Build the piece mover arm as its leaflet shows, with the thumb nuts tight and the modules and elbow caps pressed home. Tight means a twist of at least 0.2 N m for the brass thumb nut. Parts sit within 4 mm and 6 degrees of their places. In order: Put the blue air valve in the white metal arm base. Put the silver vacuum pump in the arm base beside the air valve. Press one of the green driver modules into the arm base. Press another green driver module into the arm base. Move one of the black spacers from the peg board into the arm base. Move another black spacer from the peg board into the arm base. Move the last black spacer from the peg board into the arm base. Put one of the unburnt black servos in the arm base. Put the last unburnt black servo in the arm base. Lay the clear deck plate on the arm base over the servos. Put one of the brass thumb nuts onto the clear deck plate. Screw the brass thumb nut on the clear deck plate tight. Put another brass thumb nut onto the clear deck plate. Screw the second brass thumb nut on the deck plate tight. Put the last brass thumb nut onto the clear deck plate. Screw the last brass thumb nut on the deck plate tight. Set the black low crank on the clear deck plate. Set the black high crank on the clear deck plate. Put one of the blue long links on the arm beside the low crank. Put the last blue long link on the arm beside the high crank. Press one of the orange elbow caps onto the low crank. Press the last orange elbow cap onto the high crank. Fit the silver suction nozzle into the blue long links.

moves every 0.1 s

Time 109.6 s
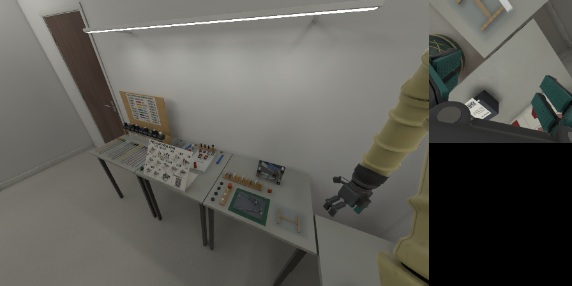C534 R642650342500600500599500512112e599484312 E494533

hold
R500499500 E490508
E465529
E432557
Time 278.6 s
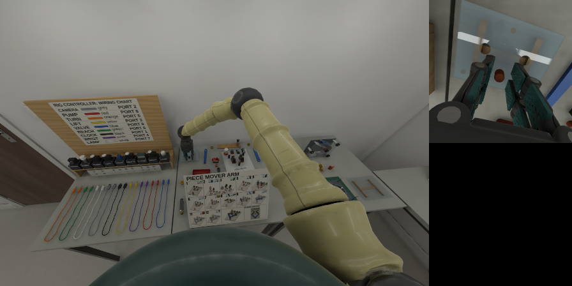C546 R453702413500600500599500511029e529566363 E495545

hold
hold
R500502500
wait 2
R499500500
R498499500
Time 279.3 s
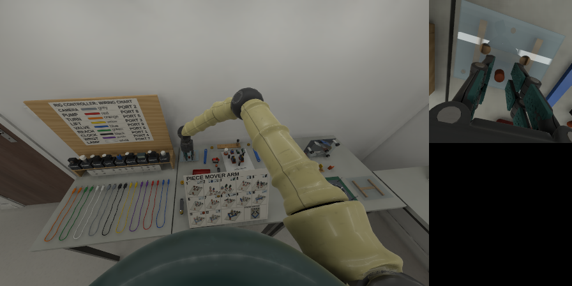C546 R453702413500600500599500511029e529566363 E495545

hold
hold
R500499500500500500471
hold
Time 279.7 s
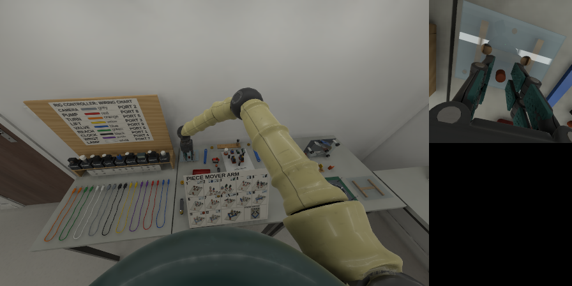C546 R452701413500600500599500511029e529566363 E495545

hold
hold
hold
hold
R500498500
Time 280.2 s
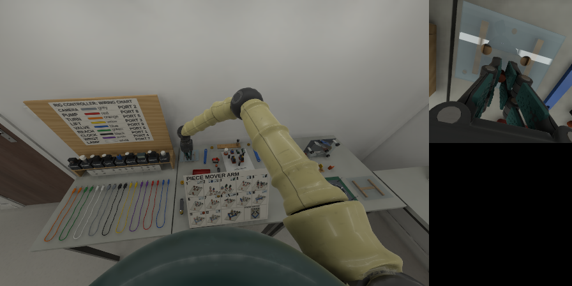C546 R452701413500600500599500511009e529566363 E495545

R500496500
R500493500
R500492499
R500492499e504495500
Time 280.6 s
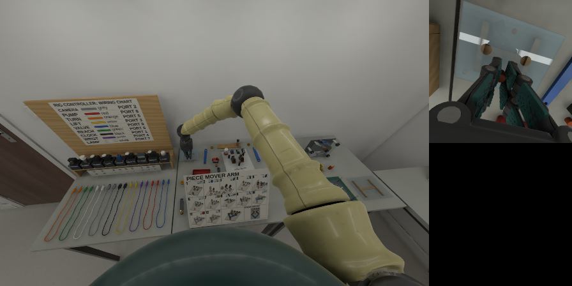C546 R452699413500600500599500511009e529564363 E495545

R500492500
R500492501
R500493500
R500495499
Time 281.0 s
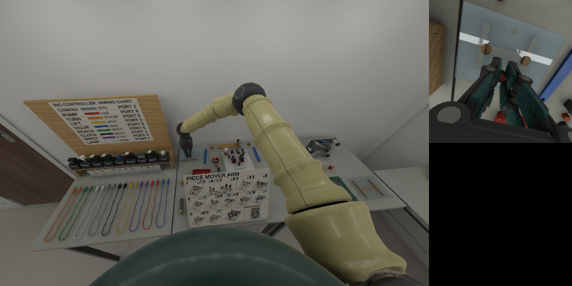C546 R452695413500600500599500511009e530562363 E495545

hold
R500499500
hold
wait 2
R501489500
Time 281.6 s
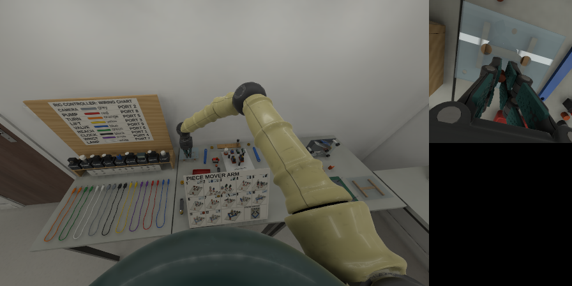C546 R452695413500600500599500511009e531561363 E495545

R505478500
R513468499e518474500
R521466498500499500500
R522477500500494500500
